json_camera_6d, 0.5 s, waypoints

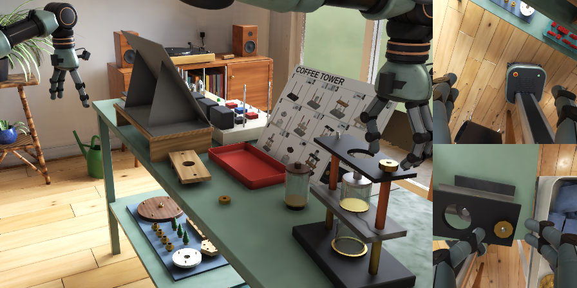R 284 13 711, 0 94 35, 49 30 -82, 55, tips 0 -37 146, 12 35 146, -12 35 146. L -428 -134 1292, 0 93 35, 77 22 -59, 126, tips 0 75 145, 12 -74 147, -12 -74 147. Base. Camera 525, 0 -93 -36
{"right": {"position": [0.284, 0.013, 0.711], "rotation": [0.870, -0.171, 0.462, 0.492, 0.301, -0.817], "gripper": 0.055, "thumb": [0.000, -0.037, 0.146], "index": [0.012, 0.035, 0.146], "middle": [-0.012, 0.035, 0.146]}, "left": {"position": [-0.428, -0.134, 1.292], "rotation": [0.635, -0.275, 0.722, 0.773, 0.224, -0.594], "gripper": 0.126, "thumb": [0.000, 0.075, 0.145], "index": [0.012, -0.074, 0.147], "middle": [-0.012, -0.074, 0.147]}, "base": [0.000, 0.000, 0.000]}

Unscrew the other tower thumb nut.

{"right": {"position": [0.284, 0.015, 0.712], "rotation": [0.828, 0.204, -0.523, -0.561, 0.290, -0.775], "gripper": 0.055, "thumb": [0.000, -0.037, 0.146], "index": [0.012, 0.035, 0.146], "middle": [-0.012, 0.035, 0.147]}, "left": {"position": [-0.428, -0.134, 1.291], "rotation": [0.635, -0.274, 0.722, 0.773, 0.225, -0.593], "gripper": 0.126, "thumb": [0.000, 0.075, 0.145], "index": [0.012, -0.074, 0.147], "middle": [-0.012, -0.074, 0.147]}, "base": [0.000, 0.000, 0.000]}
